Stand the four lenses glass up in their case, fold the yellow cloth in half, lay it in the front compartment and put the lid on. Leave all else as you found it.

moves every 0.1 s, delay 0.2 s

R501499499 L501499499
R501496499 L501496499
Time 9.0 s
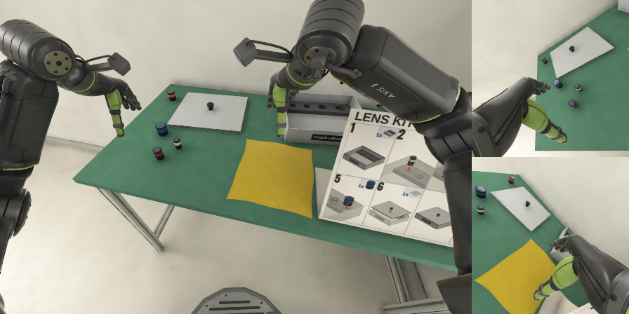C547 R526565344501600500497500600096t515488623i521606624m504606625r487607622l472604602e595548306 L431572354501600501504501400096t515512623i521394624m504394625r487393622l472396602e394576287

R500490499e500491500 L500490499e500491500
R500484499e500484500 L500484499e500484499
R501483499e500484500 L501483499e500483499
R501489498e500490500 L501489499e500490500
hold
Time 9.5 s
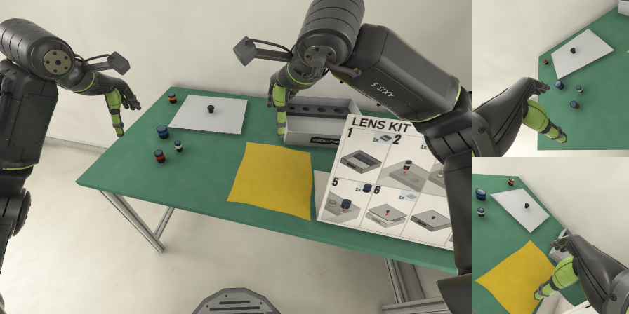C547 R526566344501600500497500600096t515488623i521606624m504606625r487607622l472604602e595548306 L431573354501600501504501400096t515512623i521394624m504394625r487393622l472396602e394576287

hold
hold
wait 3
Li501500500r500507501l500501500
Li502500500m501500500r500533498l502518507
Lm502500500r502561474l505549500
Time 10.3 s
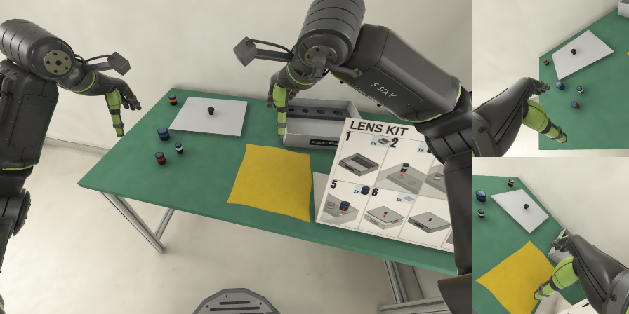C547 R526565344501600500497500600096t515488623i521606624m504606625r487607622l472604602e595548306 L431572354501600500504500400096t515512623i521394624m504394625r487393622l472396602e394576287

Li502500500r502555453l507563475
Lr504531452l505544455
Lr502506471l503516461
Lr500501488l501501481
Lr500500494l501500493
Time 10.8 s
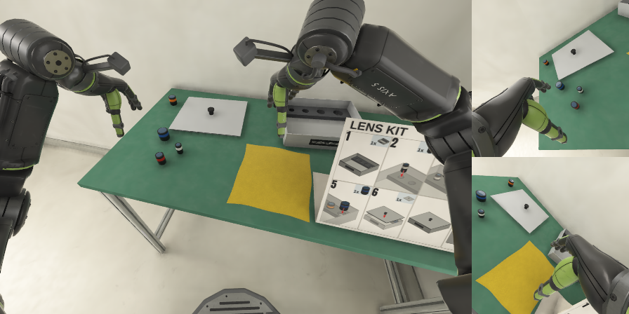C547 R526565344501600500497500600096t515488623i521606624m504606625r487607622l472604602e595548306 L431572354501600501504500400096t515512623i524395624m506394625r490459575l478462573e394576287

R508497497500499500500e508496495 L501501499500502500500t500490501i500514501m500511500l501500496
R523493493500497500500e525491484 L501506501500507500500t500488501i500515501m500512500e492497493
R538489489501496501500e536493475 L502510503500512500500t500487501i500513500m500512500e489497490
R547486486501495501500 L502512504501516500500t500488500i500511500m500512500l500500499
R552485484500494500500 L503515505501518500500t500487500i500510500m500512500
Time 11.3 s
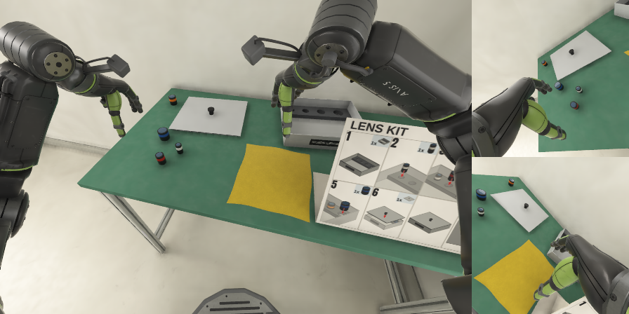C547 R532564342501600500495500600096t515488623i521606624m504606625r487607622l472604602e604545299 L431575354501600500497500400081t515502624i524408626m506404625r490460566l479461560e391575285

R552485484500493500500 L502515505500517500500t500489500i500505500m500511500
R552485485500493500500 L501515505500517500500t500495500i500504500m500505500
R551485485500494500500 L501516505500518500500t500499500m500501500
R551484485500494500500 L501516505500518500500t500491499i499507499m500504499r500500499l500500499
R551485485500494500500 L502516505501517499500t500498500i500501500m500502500r500501500l501500500
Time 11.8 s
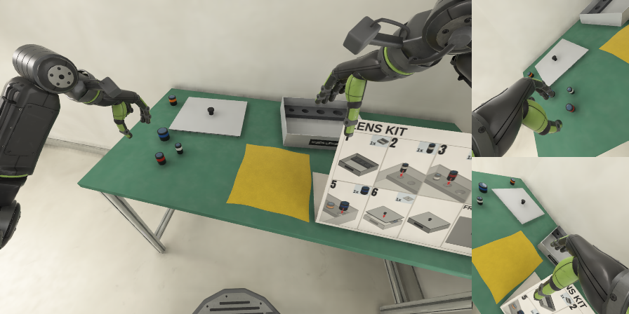C547 R560556334500600501483499599096t515488623i521606624m504606625r487607622l472604602e623547278 L431583358500600500464500407055t515488624i524419626m506418625r490460566l479461560e390579282

R547486486500494500500 L502516506501517499500i500499500r500500501
R539488488500495500500 L501515506500517500500t500504500r500500501
R527491491500497500500 L501516505500518500500t500502500
R512496495 L501516505500518500500
R502498498 L501516505500517500500
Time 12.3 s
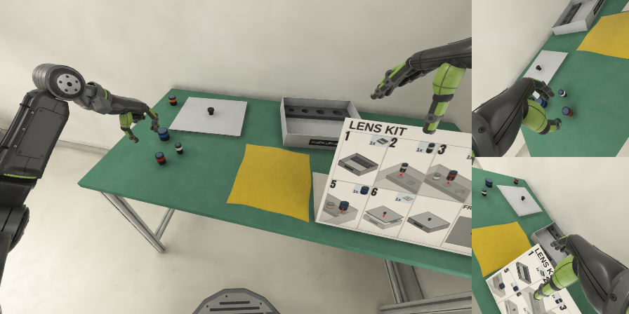C547 R583550328500600501473499596096t515488623i521606624m504606625r487607622l472604602e631548262 L432592361501600500438500421051t515486624i524420625m506420625r490460566l479461560e392581283

L501515505501517500500
L501515505501517500500
R499499499 L500514505500517500500
L501512504500515500500
L501509503500511500500
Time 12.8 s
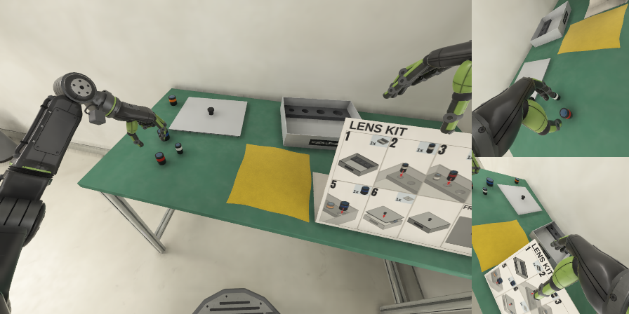C547 R586549327500600500472500596096t515488623i521606624m504606625r487607622l472604602e632548259 L433602365500600500414500449052t515487624i524420625m506420625r490460566l479461560e397582288

L500506501500507500500
hold
L500500499501501500500
hold
L499499499500500500500
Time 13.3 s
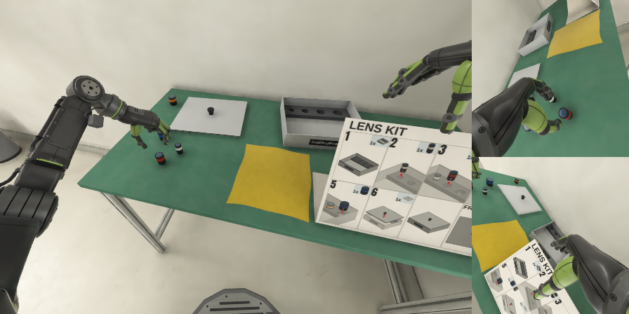C547 R586549327500600500472500596096t515488623i521606624m504606625r487607622l472604602e631548259 L433606366500600500407500462052t515487624i524420625m506420625r490460566l479461560e400581290

hold
hold
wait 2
R499498498 L499498498
hold
R499498498
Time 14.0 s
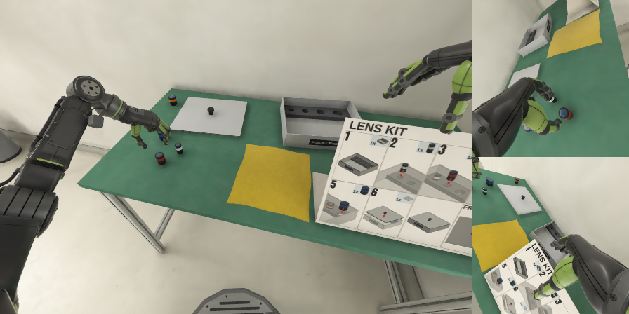C547 R586549327500600500472500596096t515488623i521606624m504606625r487607622l472604602e631548260 L433606366500600500407500463052t515487624i524420625m506420625r490460566l479461560e400582290

hold
hold
L499510499
L498520499
L498525499500500501500
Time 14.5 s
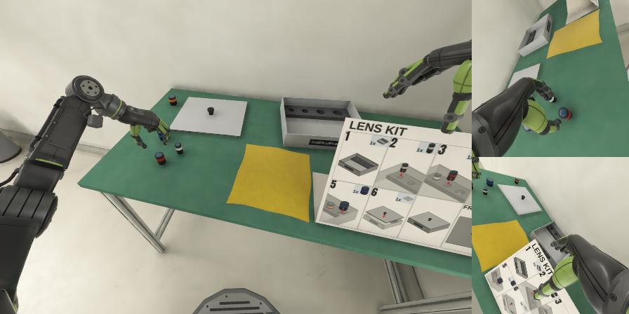C547 R586548326500600500472500596096t515488623i521606624m504606625r487607622l472604602e631548260 L433606366500600500407500463052t515487624i524420625m506420625r490460566l479461560e400582290

L498524499
L498522499
L498518499
L499509499
hold
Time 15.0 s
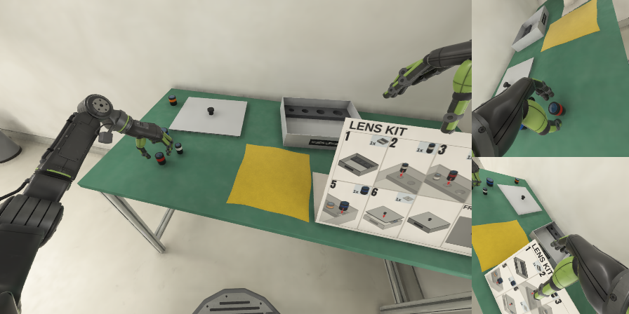C547 R586548326500600500472500596096t515488623i521606624m504606625r487607622l472604602e632548260 L432619366500600500407499463052t515487624i524420625m506420625r490460566l479461560e400586288

hold
L499499499
Lt500494500i500506500m501506500
Lt500488500i500512500m501512500
Lt500488500i500512500m500512500
Lt500489500i500512500m500512500
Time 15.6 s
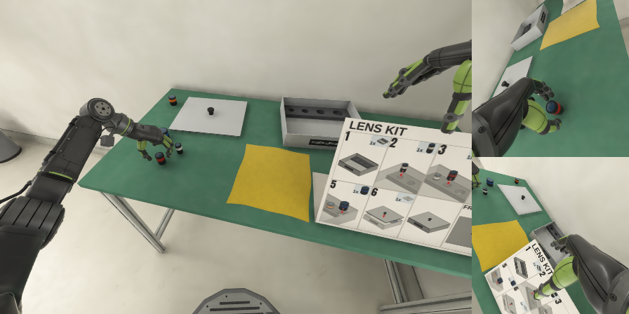C547 R586548326500600500472500596096t515488623i521606624m504606625r487607622l472604602e631548260 L432621366499600500407500463041t515482624i524425625m507426625r490460566l479461560e401587288

Lt500492500i500505500m500505500
Lt500501500i500505500m500501500
Lt501494498i499503499m500504498r500500499l500500499
Lt502486496i499507498m499508497r500500497l500500498
L500497499t502481494i499507497m499509496l500500497
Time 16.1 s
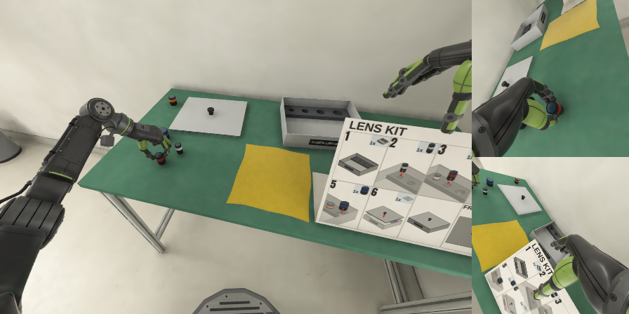C547 R586549326500600500472500596096t515488623i521606624m504606625r487607622l472604602e631548260 L432621366499600500407500463026t515475625i524435626m506434626r490460566l479461560e401587288

L500482499t501486496i499506498m500506497r500500497
L501465500t501485496i499508498m500507497r500500497l501499497
L509456504500499500500t501486497m500508498r500500497
L519456510500497500500r500500497l501499498
L531467517500493500500t501483495i498509497m500509497r500500497l500500498
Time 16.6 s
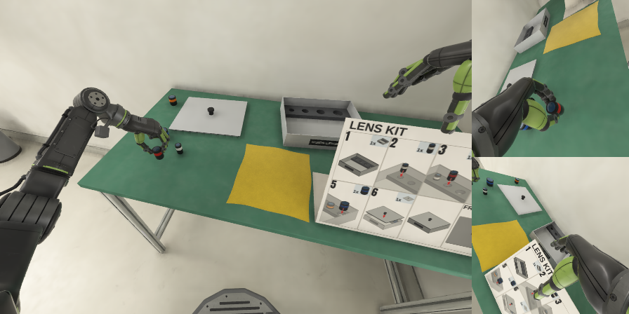C547 R586548326500600500472500596096t515488623i521606624m504606625r487607622l472604602e632548260 L434609367500600500407500462023t515473624i524435625m506435625r490460561l479460555e401583291

L541480522500489500500t501480494i498510497m500509496l500500498
L546490525500488500500t501479493i498511497m500510496r500499497l500500498
L547494525500489499500l500499498
L546497525500489499500
L544497524501490500500r499499499
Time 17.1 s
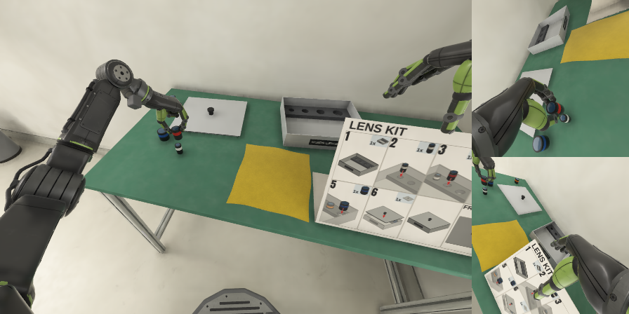C547 R586549326500600500472500596096t515488623i521606624m504606625r487607622l472604602e631548259 L456599379500600499416500446022t515473624i524435626m506436625r490459557l479460552e415577302

L538497520501491500500
L530497516501493500500r500498499l500499499
L516498509501496500500
hold
hold
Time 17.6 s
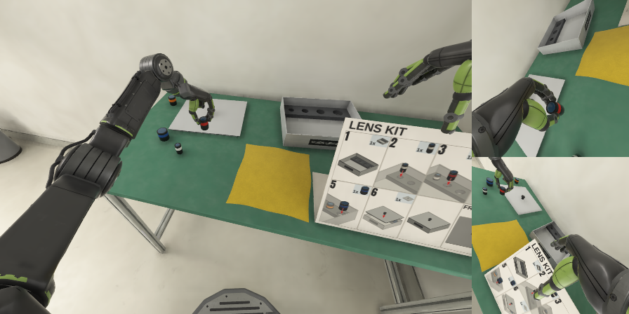C547 R586549326500600500472500596096t515488623i521606624m504606625r487607622l472604602e631548259 L474598389500600499424500435022t515473624i524435626m506435625r490457556l478458551e430571308

hold
hold
hold
B502498499
B507493495
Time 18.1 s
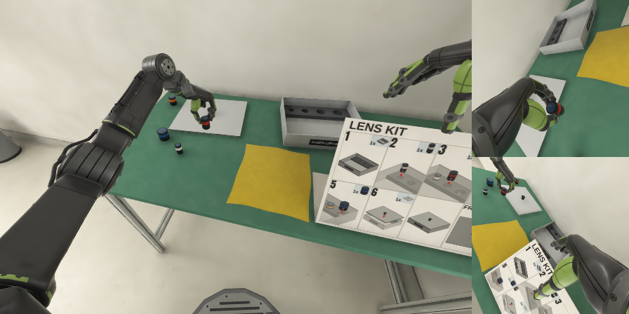C547 R586548326500600500472500596096t515488623i521606624m504606625r487607622l472604602e631548259 L474598389500600500424500434022t515473624i524435626m506435625r490457556l478458551e430572308

B515485490
B523478484
L504500502 B530471480
B536464476
B541459473
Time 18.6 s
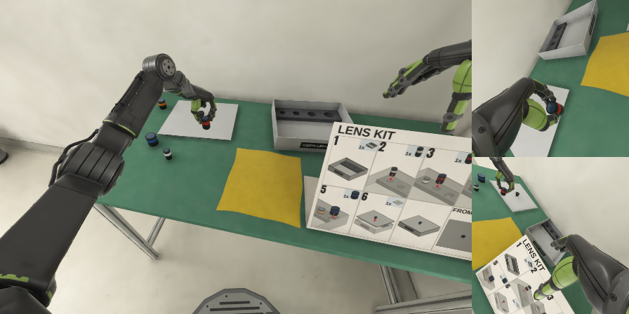C547 R586548327500600501472499596096t515488623i521606624m504606625r487607622l472604602e630548260 L474597390501600500424500434022t515473624i524435626m506435625r490457556l478458551e429572307

B544456470
B545454469
B546454468
B545454469
B543456470
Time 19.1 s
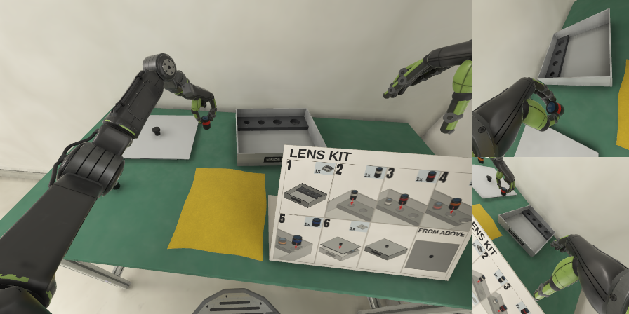C547 R586549326500600500472500596096t515488623i521606624m504606625r487607622l472604602e631548259 L474598389500600500424500435022t515473624i524435626m506435625r490457556l478458551e430572308

B540460473
B536465476
B530470480
B524477484
B516485489
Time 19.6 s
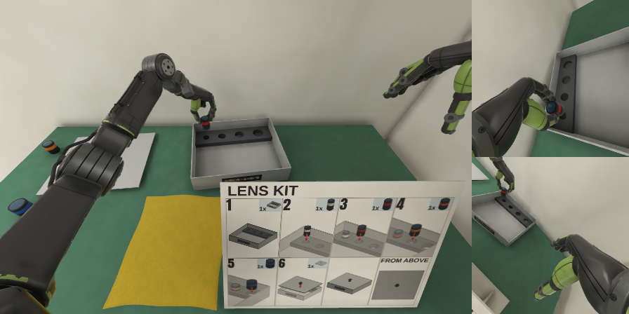C547 R585549326500600500472500596096t515488623i521606624m504606625r487607622l472604602e630548258 L474598389500600500424500435022t515473624i524435626m506435625r490457556l478458551e429572307

B508492494
hold
hold
hold
hold
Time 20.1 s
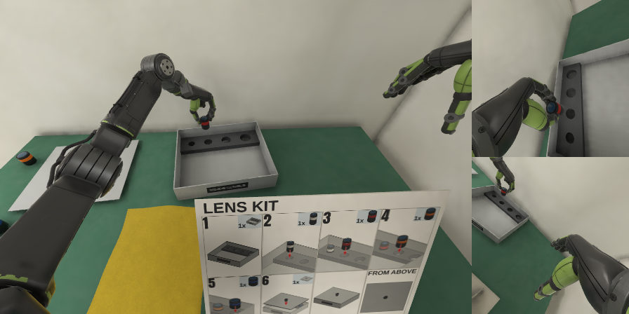C547 R585548326500600501472499596096t515488623i521606624m504606625r487607622l472604602e631548259 L474597389500600500424500434022t515473624i524435626m506435625r490457556l478458551e429572308

hold
hold
hold
hold
hold
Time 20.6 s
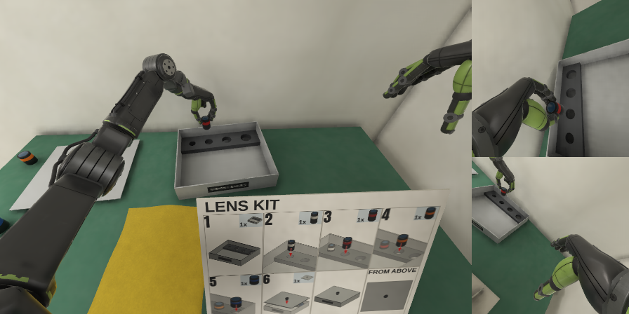C547 R586549326500600500472500596096t515488623i521606624m504606625r487607622l472604602e631548259 L474598389500600500424500435022t515473624i524435626m506435625r490457556l478458551e430572308

L499501499
L500510498
L501519497
L500524497
L499524498
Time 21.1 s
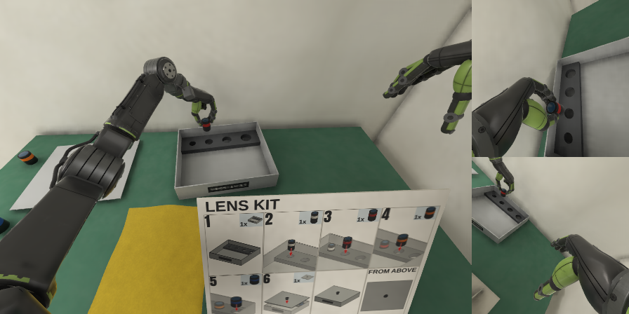C547 R586549326500600500472500596096t515488623i521606624m504606625r487607622l472604602e631548259 L475602389500600500424500435022t515473624i524435626m506435625r490457556l478458551e430574307

L499521499501501500500
L500517499
L500508499
L499502498
hold
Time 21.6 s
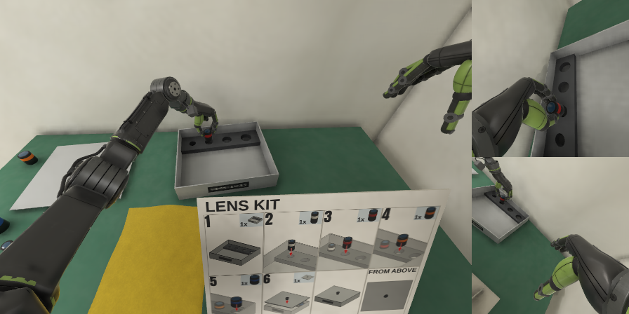C547 R586549326500600500472500596096t515488623i521606624m504606625r487607622l472604602e631548259 L475613389500600500424500435022t515473624i524435626m506435625r490457556l478458551e430580306

hold
hold
L499499500
L499500500
L499501499
L499503499
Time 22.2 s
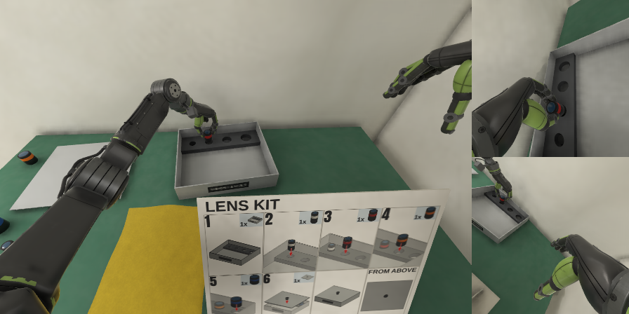C547 R586549326500600500472500596096t515488623i521606624m504606625r487607622l472604602e631548259 L475613389500600500424500435022t515473624i524435626m506435625r490457556l478458551e430580306

L499504499
L499505499
L499505499
L499504498
L499504498
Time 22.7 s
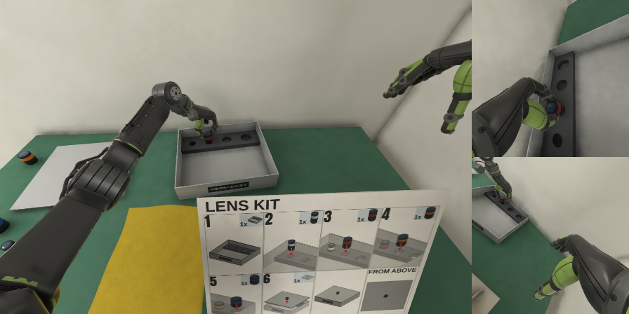C547 R586549326500600500472500596096t515488623i521606624m504606625r487607622l472604602e631548259 L474616389500600500424500435022t515473624i524435626m506435625r490457556l478458551e430581305

L499505499
L499505499
L499504499
L499504499
L499504499
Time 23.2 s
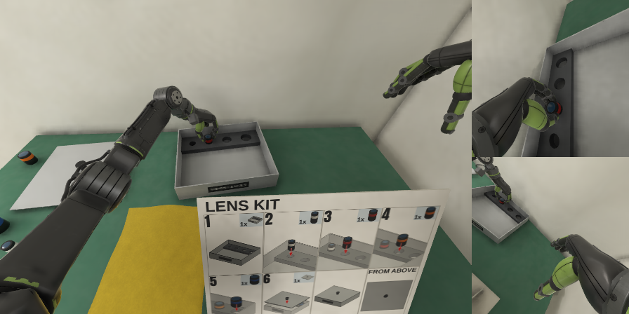C547 R586549326500600500472500596096t515488623i521606624m504606625r487607622l472604602e631548259 L474619389500600500424500435022t515473624i524435626m506435625r490457556l478458551e431582305

Lt502480494i499511496
hold
hold
Lt502485496i498508497m499508497
L499501498t501495499i499503499m500503499
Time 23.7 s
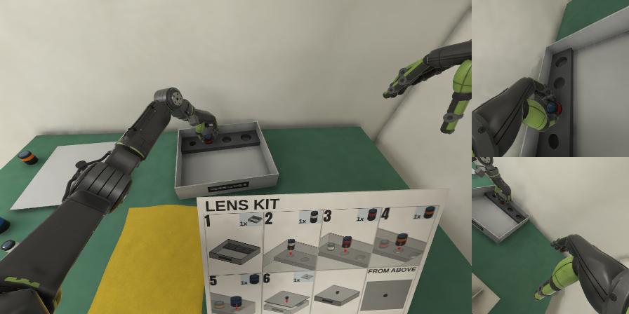C547 R586549326500600500472499596096t515488623i521606624m504606625r487607622l472604602e631548260 L474620389500600501424501435022t515473624i525436625m507435625r490457556l478458551e431582305

L499500498t500501500i500499500m500499500
L499497498t500503500i500497500m500497500
L499484498t500505500i500495500m500495500
L498470498t500507500i500492500m500491500r500500503l500501504
L491462492500498500500t500504500i500494500m500494500r500501504l500501503
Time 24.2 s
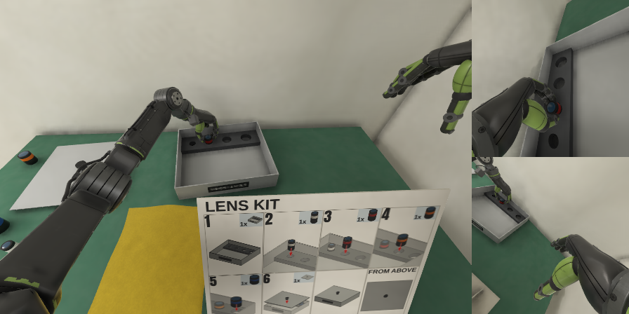C547 R586549326500600500472500596096t515488623i521606624m504606625r487607622l472604602e631548259 L475617389500600500424500435029t515476624i524433625m506432625r490457556l478458551e430582305

L482463484500497500500r500502507l501502506
L470476474500495500500r500501504l500500503
L462492467499494499500r499499504l500500503
L458500464499493499500r500500502l500500502e457516473
L459501464499493500500r500500502e458512470
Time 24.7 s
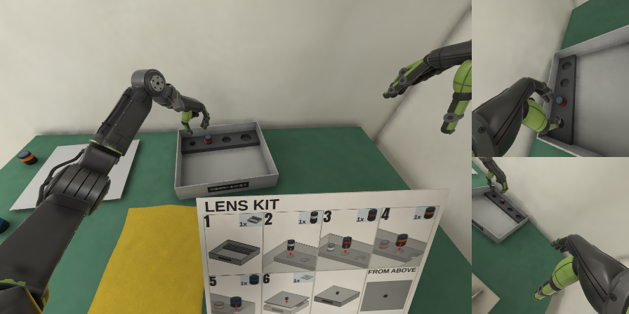C547 R586549326500600500472499596096t515488623i521606624m504606625r487607622l472604602e631548260 L463603379500600501429501430039t515480624i524427625m506426625r490459563l478460557e416583299

L460501464499493500500
L459501464499493500500r500501501l500500501
L459501464499493500500
L459501464499493500500r500501501
L459501464499493500500l501501501
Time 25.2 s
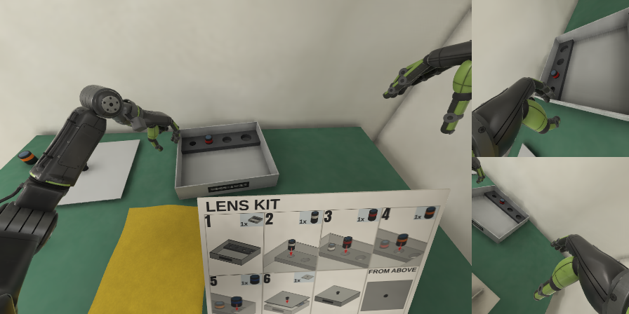C547 R586549326500600500472500596096t515488623i521606624m504606625r487607622l472604602e631548259 L443604362500600501438500422039t515480624i524427625m506426625r490459565l478460559e398588285

L459501464499494500500r500500501
L459501464499494499500
L459500464500493499500
L460500465500493500500
L462500467499493500500
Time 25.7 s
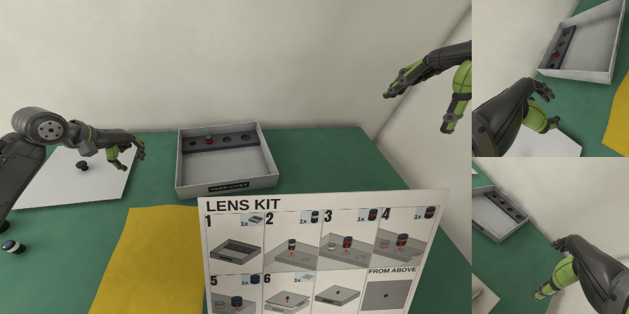C547 R586549327500600500472500596096t515488623i521606624m504606625r487607622l472604602e632548260 L421605342501600500449501414039t515480624i524427625m506426625r490460566l479461560e380586262

L468500472499495500500e481463457
L475499477500496501500e489473467
L479499480500497501500e498498474
L476501478499496500500e506523476
L468501472499494500500e512535473
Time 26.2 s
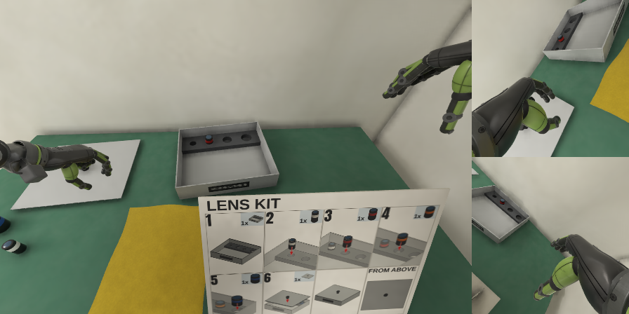C547 R586548327500600500472500596096t515488623i521606624m504606625r487607622l472604602e632548260 L402605326500600501458501409039t515480624i524427625m506426625r490460566l479461560e369572235

L461502466499493500500
L459502463499493500500
L459502463499493500500
L459501464499493500500
L460501465498493500500
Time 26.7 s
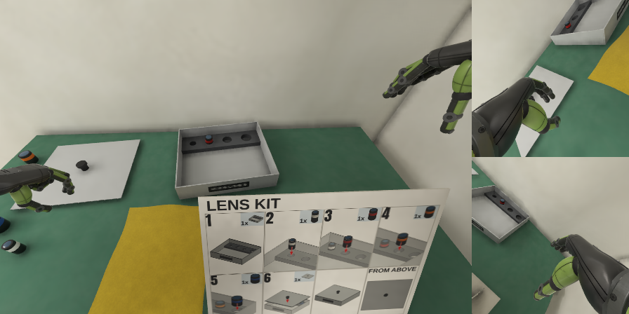C547 R586548327500600500472499596096t515488623i521606624m504606625r487607622l472604602e632548260 L382605309501600501470501405039t515480624i524427625m506426625r490460566l479461560e378589219

L462502467498493500500
L466502470499494501500e506501482
L473502476499496501500e504498485
L482501483499497500500e503500492
L491500492
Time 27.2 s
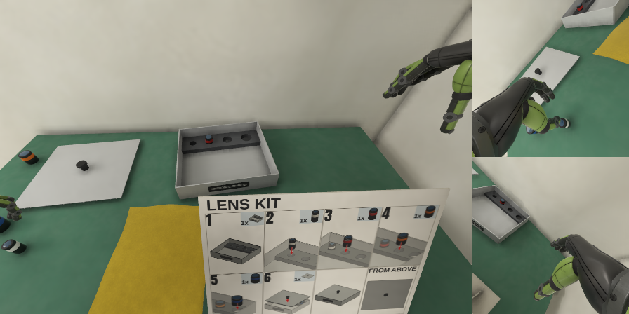C547 R586548327500600500472499596096t515488623i521606624m504606625r487607622l472604602e632548260 L364606293500600500481500402039t515480624i524427625m506426625r490460566l479461560e382593211

hold
hold
hold
hold
L501500501
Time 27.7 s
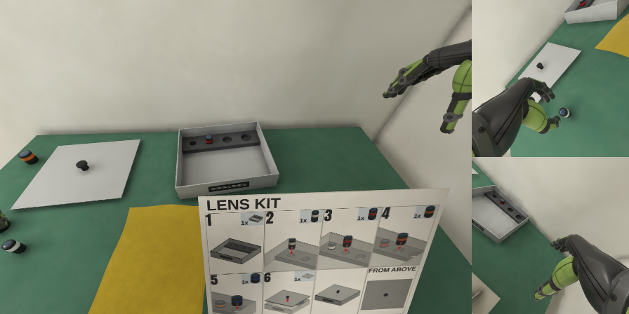C547 R586548327500600501472499596096t515488623i521606624m504606625r487607622l472604602e632548260 L361606290500600500483500402039t515480624i524427625m506426625r490460566l479461560e383593209

hold
L501500501
L501499501
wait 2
L500509499t500504501i500496501m500496500
L500519499
L500524498t500503500i499497500
L500523498
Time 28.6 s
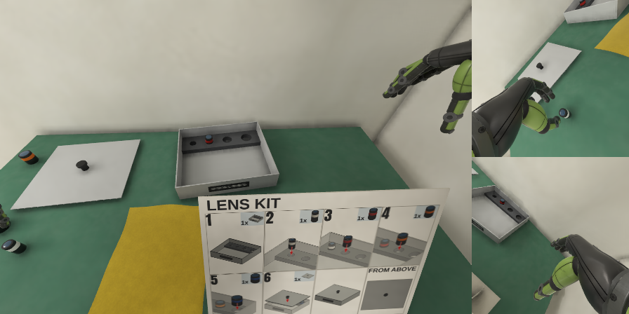C547 R586548327500600501472499596096t515488623i521606624m504606625r487607622l472604602e632548260 L361608290500600500483500402040t515481624i524426625m506426625r490460566l479461560e383594209

L500521498
L500517499
L500509499
L500502500501500501500
hold
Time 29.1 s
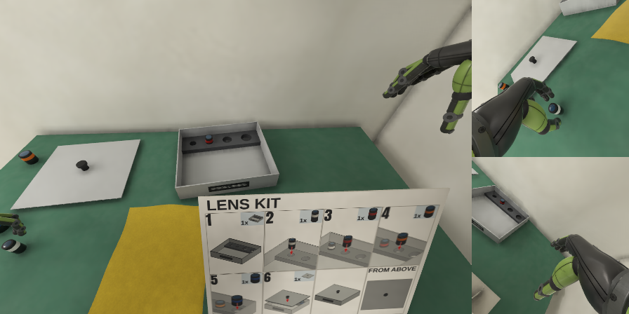C547 R586548327500600501472499596096t515488623i521606624m504606625r487607622l472604602e632548260 L361620289501600500482500402046t515484624i523423625m506422626r490460566l479461560e387598207

L501499500500500500500
Lt500493500i500506500m500506500
Lt500487500i500512500m500512500
Li500512500m500512500
Lt500489500i500512500m500513500
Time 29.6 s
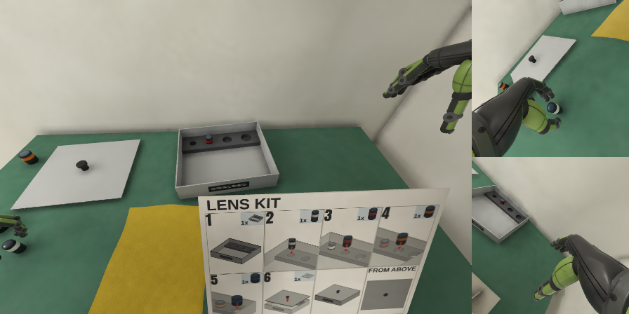C547 R586548327500600501472499596096t515488623i521606624m504606625r487607622l472604602e632548260 L361621289500600500483500402035t515478624i523428625m506428626r490460566l479461560e388599206

Lt500492500i500505500m500506500
Lt501500500i500505500m500501499
Lt501494498i500502499m500504498r500500499l500500499
Lt501487495i499506497m500508496r500500497l500500497
Lt501486495i499505498l501500497
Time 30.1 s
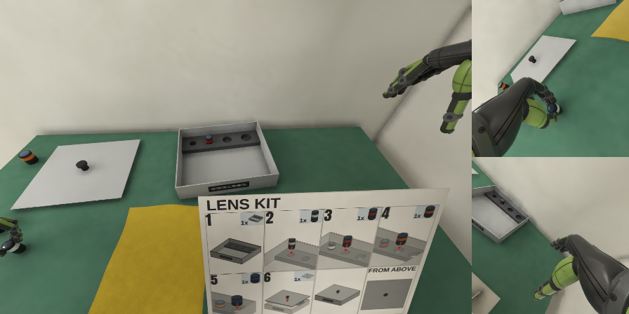C547 R586548327500600501472499596096t515488623i521606624m504606625r487607622l472604602e632548260 L361620289500600500483500402019t515471625i524439626m506436625r490460566l479461560e388599206

Lt501486496i499506498m499509497r500500497e503507506
Lr500500497l501499497e507515513
Li499507498e509518516
Lt500487496r500500497e509517517
L500497500r500500497l500500498e508515518
